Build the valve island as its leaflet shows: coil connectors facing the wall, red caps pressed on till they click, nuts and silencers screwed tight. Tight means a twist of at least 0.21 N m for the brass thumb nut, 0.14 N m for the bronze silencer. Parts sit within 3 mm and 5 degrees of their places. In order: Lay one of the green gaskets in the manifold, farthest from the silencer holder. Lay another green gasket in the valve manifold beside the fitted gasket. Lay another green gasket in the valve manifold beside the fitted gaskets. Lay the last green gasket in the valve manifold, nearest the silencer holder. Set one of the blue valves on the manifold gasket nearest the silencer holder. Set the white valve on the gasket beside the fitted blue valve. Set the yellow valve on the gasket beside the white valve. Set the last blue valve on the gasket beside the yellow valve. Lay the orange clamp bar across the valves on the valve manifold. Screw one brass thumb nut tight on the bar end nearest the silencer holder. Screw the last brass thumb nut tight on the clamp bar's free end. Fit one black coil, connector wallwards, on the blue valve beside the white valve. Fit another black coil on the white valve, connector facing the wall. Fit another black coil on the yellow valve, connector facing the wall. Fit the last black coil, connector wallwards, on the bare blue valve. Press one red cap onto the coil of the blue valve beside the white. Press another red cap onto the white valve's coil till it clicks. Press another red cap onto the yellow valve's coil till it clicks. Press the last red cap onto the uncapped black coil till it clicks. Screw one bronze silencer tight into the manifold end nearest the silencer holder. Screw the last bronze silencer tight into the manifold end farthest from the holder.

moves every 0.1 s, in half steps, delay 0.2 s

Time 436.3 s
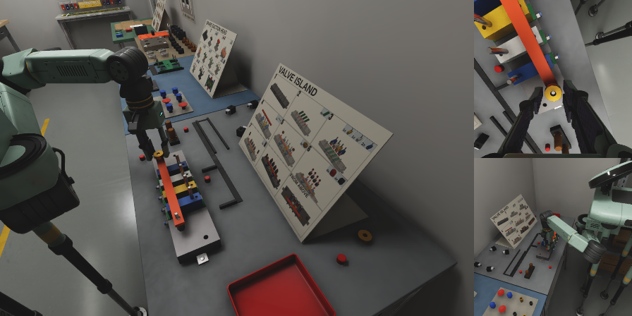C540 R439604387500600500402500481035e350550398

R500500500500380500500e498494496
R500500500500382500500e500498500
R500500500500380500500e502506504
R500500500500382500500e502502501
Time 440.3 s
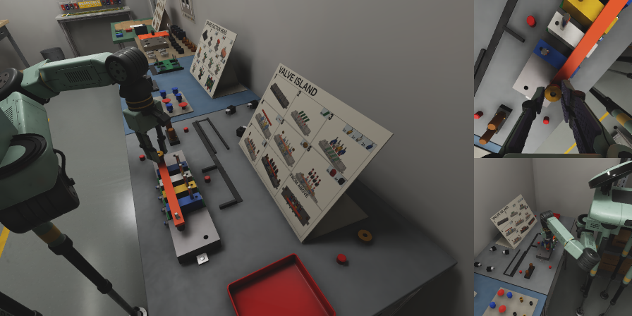C540 R439604387500600500421500438029e352561404

R500500503503620500500e499504502
R500500503500620500500e498498499
R500500503500618500500e500500500
R500500503500620500500e500500500
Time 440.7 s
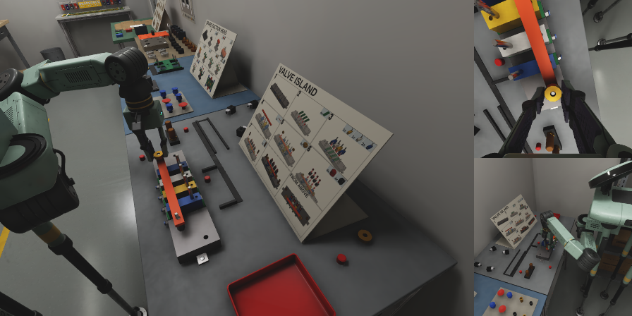C540 R439604387500600500401500511029e352561404

R499500502501618498500e500504500
R499500502501618498500e500498497
R499500502501604498500e503508503
R500500503500584500500
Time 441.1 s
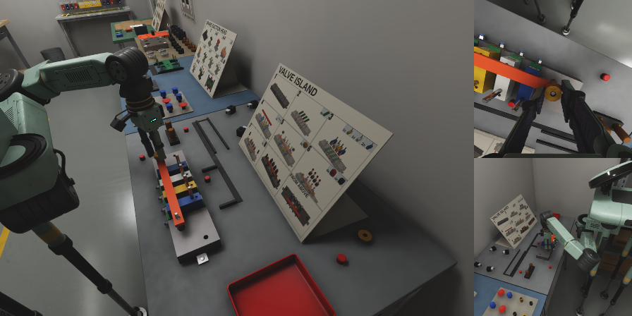C540 R439604387501600499445501583029e352561404

R500500503500546500500
R500500503500516500500
hold
hold
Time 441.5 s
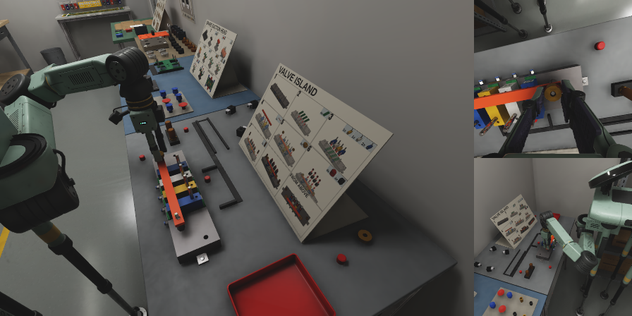C540 R439604387500600499482501598029e353566406

R500500500500500500500
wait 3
R499500502502462501510
R499500502502422501506e486452477
R500500500500398500500
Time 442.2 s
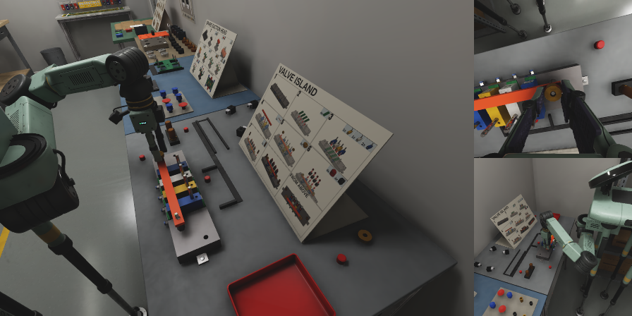C540 R439604387500600499479501598029e353564406

R500500500500386500500e480428459
R499500502500382500500e487450470
R500500500501382498500e493476483
R502500501501380498500e497492495
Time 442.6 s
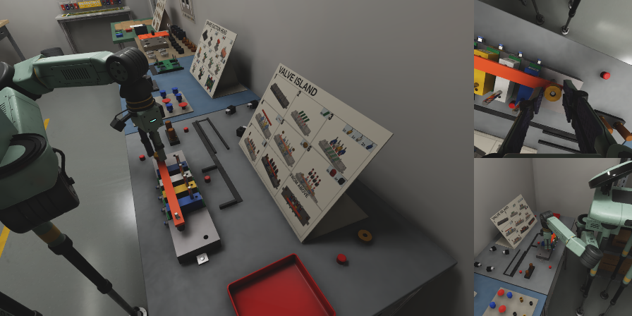C540 R439604387500600500417500555035e350551399

R500500500500382500500e498498499
R500500500498382499500e500502500
R500500500500380500500e500504503
R500500500500380500500e502506504
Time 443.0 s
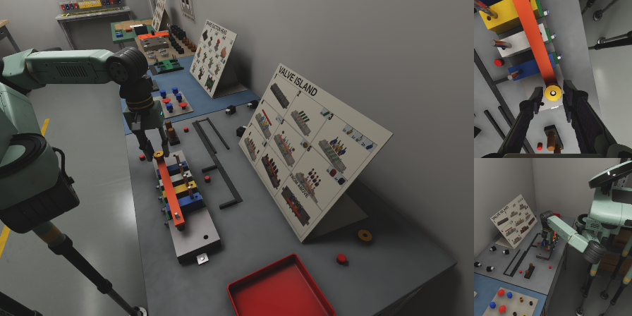C540 R439604387500600500404500471035e349550398

R500500500500380500500e500496497
R500500500500380500500e500494497
R500500500500380500500e500502503
R500500500500382500500e502510507
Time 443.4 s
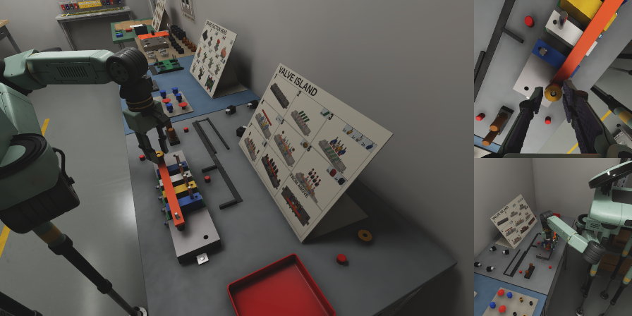C540 R439604387500600500464500407035e350550398

R500500500500380500500e500500500
R500500500500382500500e500494497
R500500500500382500500e500500500
R500500500500382500500e502506504
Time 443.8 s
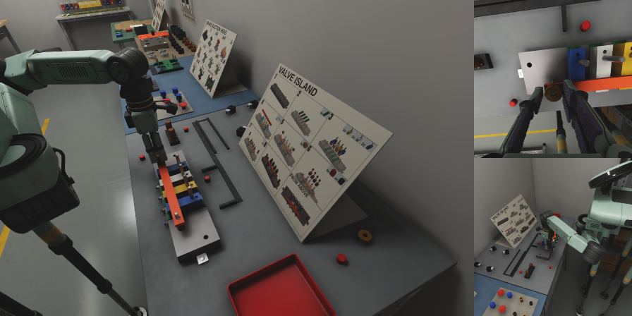C540 R439604387500600500559500419035e350550398

R500500500500380500500e500504503
R500500500500380500500e502502501
R500500500500382500500e498494496
R500500500500382500500e501494496
